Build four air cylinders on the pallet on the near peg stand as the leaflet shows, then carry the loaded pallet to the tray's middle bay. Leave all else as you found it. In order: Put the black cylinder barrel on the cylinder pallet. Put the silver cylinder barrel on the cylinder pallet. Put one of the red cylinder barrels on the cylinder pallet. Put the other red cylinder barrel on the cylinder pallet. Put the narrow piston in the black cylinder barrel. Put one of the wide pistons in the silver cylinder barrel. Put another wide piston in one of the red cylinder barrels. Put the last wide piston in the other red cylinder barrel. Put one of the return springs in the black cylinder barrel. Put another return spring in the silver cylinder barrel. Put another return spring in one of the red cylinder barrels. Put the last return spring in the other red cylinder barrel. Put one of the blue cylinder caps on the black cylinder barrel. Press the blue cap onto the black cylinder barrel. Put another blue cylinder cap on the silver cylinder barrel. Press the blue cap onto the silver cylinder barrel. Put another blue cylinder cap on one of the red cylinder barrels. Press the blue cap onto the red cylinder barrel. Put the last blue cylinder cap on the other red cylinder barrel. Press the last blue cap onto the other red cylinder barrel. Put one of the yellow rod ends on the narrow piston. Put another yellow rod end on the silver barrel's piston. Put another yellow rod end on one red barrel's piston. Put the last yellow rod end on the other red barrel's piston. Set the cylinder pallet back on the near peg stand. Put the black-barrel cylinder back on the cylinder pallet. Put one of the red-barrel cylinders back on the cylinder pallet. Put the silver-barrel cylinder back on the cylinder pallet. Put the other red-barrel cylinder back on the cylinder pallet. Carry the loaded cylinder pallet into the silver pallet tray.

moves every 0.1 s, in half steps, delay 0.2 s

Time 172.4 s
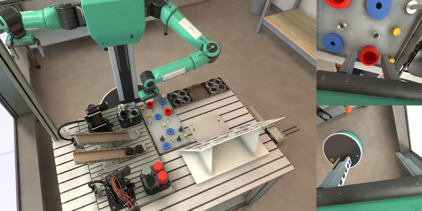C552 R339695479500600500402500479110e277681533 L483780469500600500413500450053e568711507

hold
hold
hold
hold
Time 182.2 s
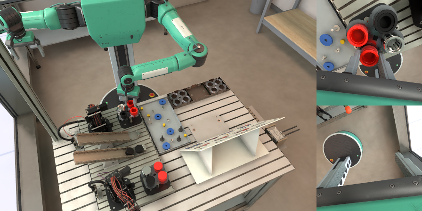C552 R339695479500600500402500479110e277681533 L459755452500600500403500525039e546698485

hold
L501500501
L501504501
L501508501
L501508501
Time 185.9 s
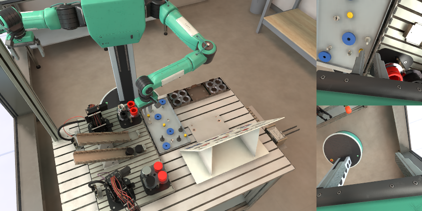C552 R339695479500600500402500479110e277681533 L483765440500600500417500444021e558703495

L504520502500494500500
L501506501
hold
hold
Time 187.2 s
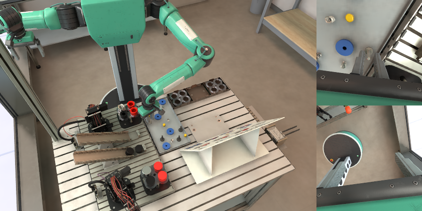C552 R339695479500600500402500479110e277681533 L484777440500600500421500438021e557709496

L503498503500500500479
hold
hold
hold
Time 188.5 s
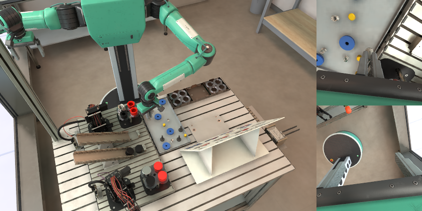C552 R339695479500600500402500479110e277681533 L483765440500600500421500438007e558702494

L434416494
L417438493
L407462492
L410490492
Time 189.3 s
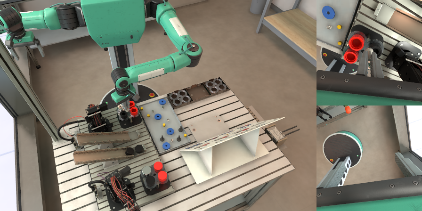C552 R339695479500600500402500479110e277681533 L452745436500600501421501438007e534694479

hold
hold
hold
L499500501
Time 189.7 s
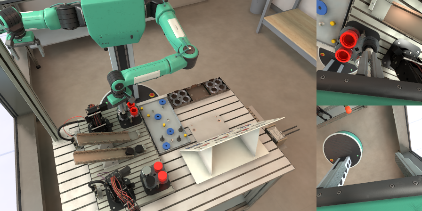C552 R339695479500600500402500479110e277681533 L451747436500600500421500438007e533695479

L499502501
L501504501
L501506501
L501510501
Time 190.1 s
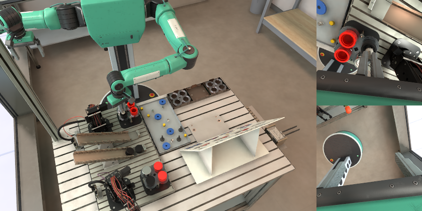C552 R339695479500600500402500479110e277681533 L450748435500600500421500438007e533696479

L500510503
L501510504
L503510503
L501498501
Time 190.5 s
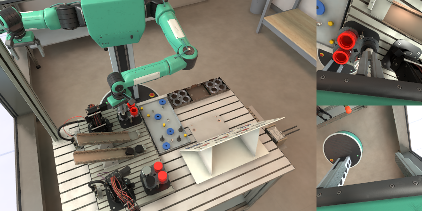C552 R339695479500600500402500479110e277681533 L450750435500600500421500438007e533696479

hold
hold
hold
hold
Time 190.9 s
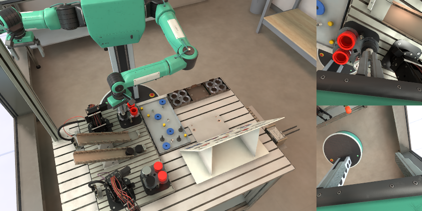C552 R339695479500600500402500479110e277681533 L450750435500600500421500438007e533696479

hold
L503492503
L503486503497500500500
L500484503
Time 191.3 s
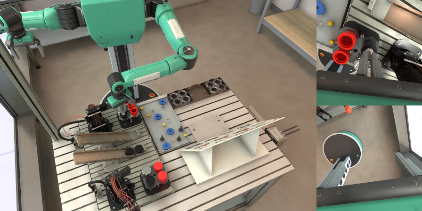C552 R339695479500600500402500479110e277681533 L450749435500600500421500438007e533696479

L500486503
L501490501
hold
hold
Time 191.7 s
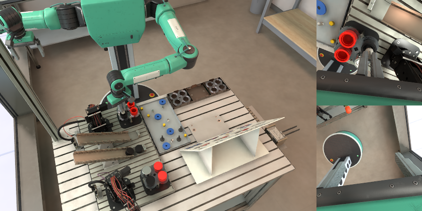C552 R339695479500600500402500479110e277681533 L450747435500600499421500438007e533695479

hold
hold
hold
L503498503
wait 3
L501500504
L501502504
L501504504501500501500
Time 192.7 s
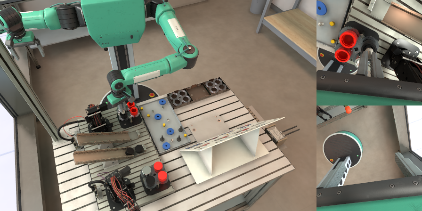C552 R339695479500600500402500479110e277681533 L450747435500600499421500438007e533695479

L503506503
L503510503
L503510503
L501510501
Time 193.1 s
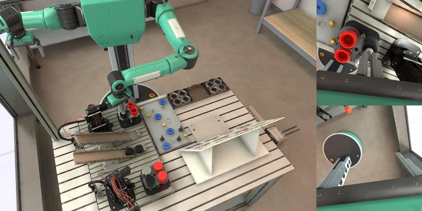C552 R339695479500600500402500479110e277681533 L450749436499600500421500438007e534696479

L501510501
L501510504
L501510504
L503510503
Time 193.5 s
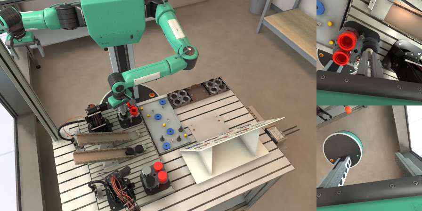C552 R339695479500600500402500479110e277681533 L450751436500600500421500438007e534697479

L501508501
L501504501
hold
hold
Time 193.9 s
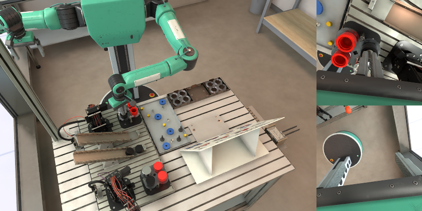C552 R339695479500600500402500479110e277681533 L450753436500600500421500438007e534698479

L501498501500500500510
L501498501500500500508
hold
hold
hold
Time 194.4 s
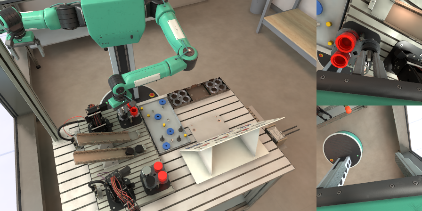C552 R339695479500600500402500479110e277681533 L450753436500600500421500438015e533698479

L501490504
L501478504
L506464500
L511456498
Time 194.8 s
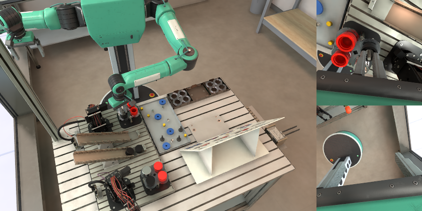C552 R339695479500600500402500479110e277681533 L450751436500600500421500438015e534697479

L530462488
L550478477
L572498468
L586514463500500500503
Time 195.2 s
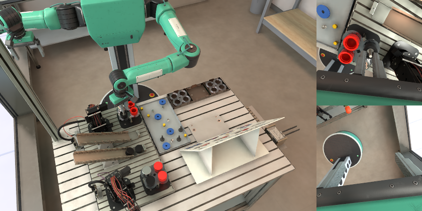C552 R339695479500600500402500479110e277681533 L456744433500600500421500438015e537693480

L592526460
L590534462500500500504
L587540462
L585544461
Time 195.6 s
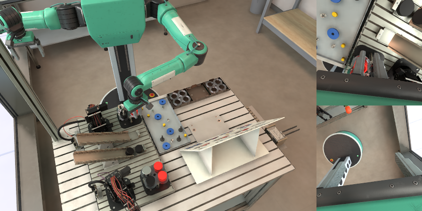C552 R339695479500600500402500479110e277681533 L475750424499600500421500438019e547695485

L583548463
L582554464
L569556471
L556554478
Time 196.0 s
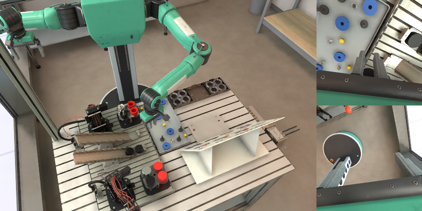C552 R339695479500600500402500479110e277681533 L493760416499600500421500438019e552698489

L534544487
L517530495
L504516502
L501504501
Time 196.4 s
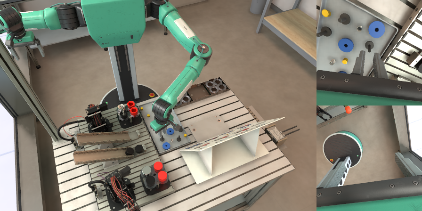C552 R339695479500600500402500479110e277682534 L501770412500600500421500438019e552702490

hold
hold
L501504501
L501510501
L501520501
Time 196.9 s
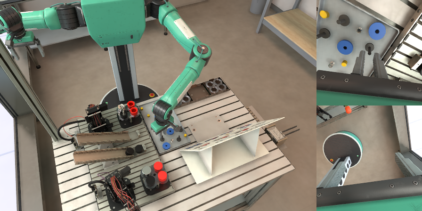C552 R339695479500600500402500479110e277681533 L501771412500600500421500438019e552703490

L501524501
L501522501
L503514503
L501506504
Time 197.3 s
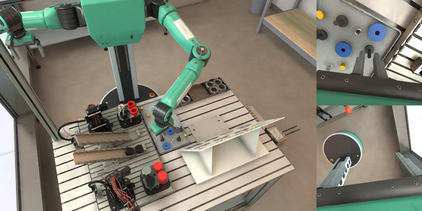C552 R339695479500600500402500479110e277681533 L501776412500600500421500438019e551705490

hold
hold
L501500501499500499481
hold
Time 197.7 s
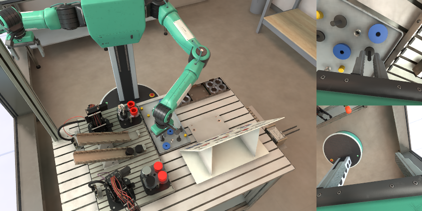C552 R339695479500600500402500479110e277681533 L501777412500600500421500438019e551706490

hold
hold
hold
hold
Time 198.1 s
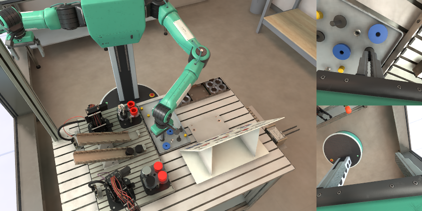C552 R339695479500600500402500479110e277681533 L501778412500600500421500438007e550706490

L500486503
L498470504
L494448508
L484430515
L465418524
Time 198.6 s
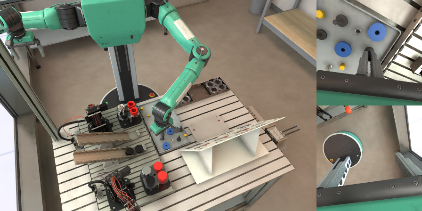C552 R339695479500600500402500479110e277682533 L500772412500600499421500438007e552703490

L448418535
L435428545
L426440550
L421452553
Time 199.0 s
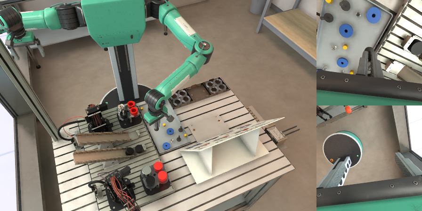C552 R339695479500600500402500479110e277682534 L490755419500600499421500438007e553696489

L416460557
L415468558
L413476560
L412486561
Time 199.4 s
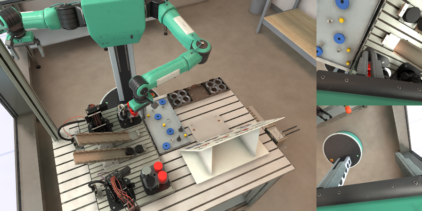C552 R339695479500600500402500479110e277681533 L472746430501600499421500438007e548693485

L412492561
L421500556
L434506546
L457510533
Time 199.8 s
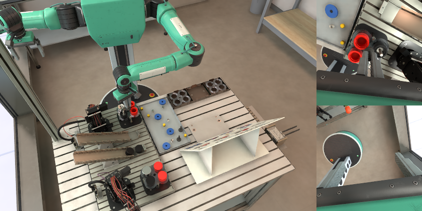C552 R339695479500600500402500479110e277681533 L453745443501600499421500438007e538694481

L477512519
L491508508
L498502504
hold
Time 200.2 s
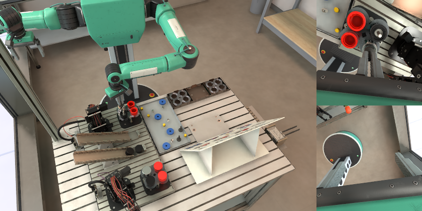C552 R339695479500600500402500479110e277681533 L446747447500600500421500438007e534696479

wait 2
L501500501
L501502501
L501506501
L501510501
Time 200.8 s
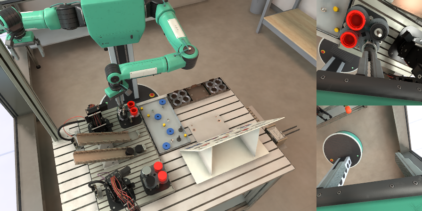C552 R339695479500600500402500479110e277681533 L446748447500600500421500438007e534696479

L501510501
L501510501
L501510501
L503510503
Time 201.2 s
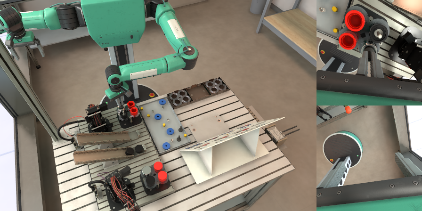C552 R339695479500600500402500479110e277681533 L446750447500600500421500438007e534697479

L501510504
L501510504
L501508501
L501504501
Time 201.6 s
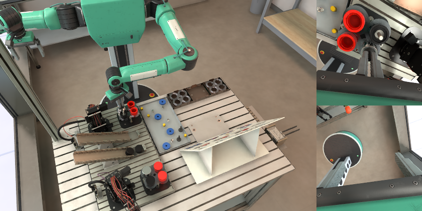C552 R339695479500600500402500479110e277681533 L446753447500600500421500438007e534698479

L501502501
hold
hold
L501500501500498500510
L501500501500498500508
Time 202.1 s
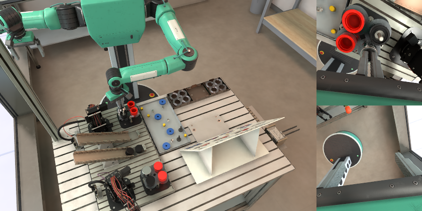C552 R339695479500600500402500479110e277681533 L446754447500600500421500438007e533699480

hold
hold
L503494503
L503484503
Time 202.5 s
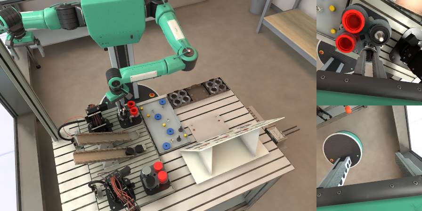C552 R339695479500600500402500479110e277681533 L446754447500600500422500438015e533699480

L504472502
L508460500
L523456498
L548468490
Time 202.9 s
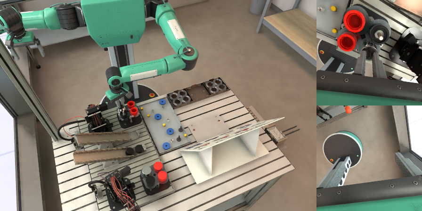C552 R339695479500600500402500479110e277681533 L446751447500600500422500438015e534698479

L573484484
L593498479
L601508476500500500503
L601514476
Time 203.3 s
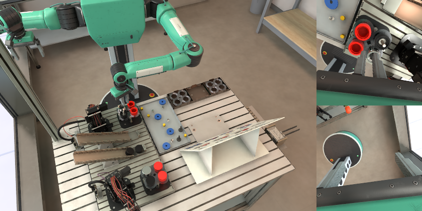C552 R339695479500600500402500479110e277681533 L458745444500600500422500438015e545693484

L601518476
L601522476
L601526476
L600528477
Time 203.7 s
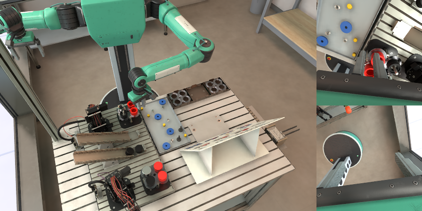C552 R339695479500600500402500479110e277681533 L480748438500600500422500438018e558694492

L598530476
L597534477
L597538477500500500503
L595540479
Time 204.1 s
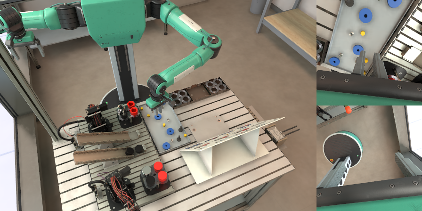C552 R339695479500600500402500479110e277681533 L501755433500600500422500438018e567696501

L588544480
L577546482
L557542488
L533534494
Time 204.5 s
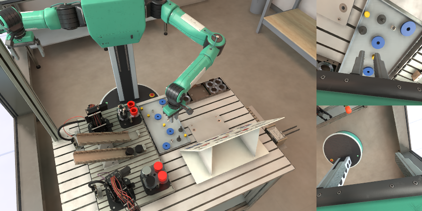C552 R339695479500600500402500479110e277682534 L521764428500600500422500438021e572699506

L514522498
L504508502
hold
L501498501
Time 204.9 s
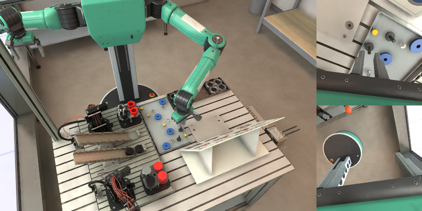C552 R339695479500600500402500479110e277682533 L527771426500600500422500438021e572701507

hold
L501502501
L500506503
L500514503
L500522503
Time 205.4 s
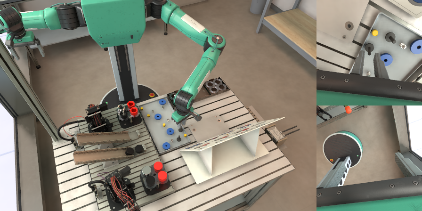C552 R339695479500600500402500479110e277682533 L527771426500600500422500438021e572701507

L501526501
L501518501
L500510503
L500504503
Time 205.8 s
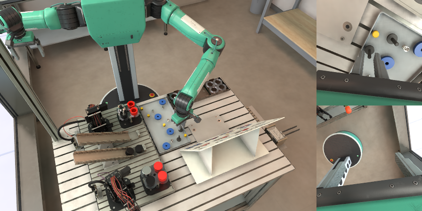C552 R339695479500600500402500479110e277682533 L527776426500600500422500438021e571704507

hold
L501500501499500501479
hold
L500498503500500500500
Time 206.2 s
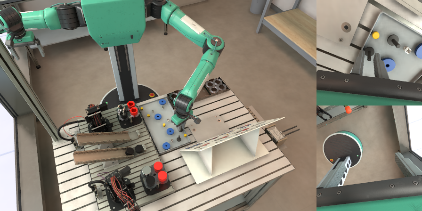C552 R339695479500600500402500479110e277682533 L527777426500600500422500438018e571704507

hold
L501498501
hold
hold
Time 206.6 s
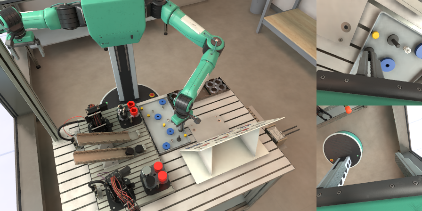C552 R339695479500600500402500479110e277682533 L527777426500600500422500438007e571704507

L500488503
L496474504
L486454505
L473440509
L452432513
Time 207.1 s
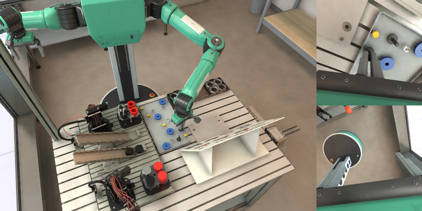C552 R339695479500600500402500479110e277682533 L526774427500600500422500438007e572702507

L432432518
L419438522
L414448523
L412454523
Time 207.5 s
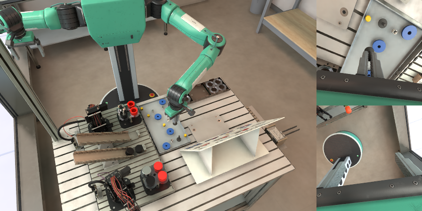C552 R339695479500600500402500479110e277682533 L516761429500600499422500438007e571698505

L407460524
L406466526
L406470526
L403476525
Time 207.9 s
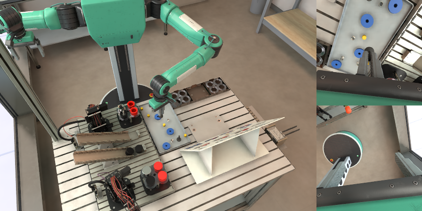C552 R339695479500600500402500479110e277681533 L494751434500600500422500438007e562695496

L403480525
L413488524
L427496522
L451504516
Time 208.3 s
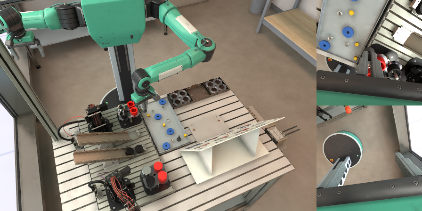C552 R339695479500600500402500479110e277681533 L473746439500600500422500438007e551694487

L474508508
L490504504
hold
hold
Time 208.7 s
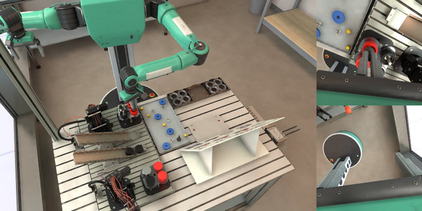C552 R339695479500600500402500479110e277681533 L464747441500600500422500438007e546695485

hold
L503500503
L501504501
L501506501
L501508501
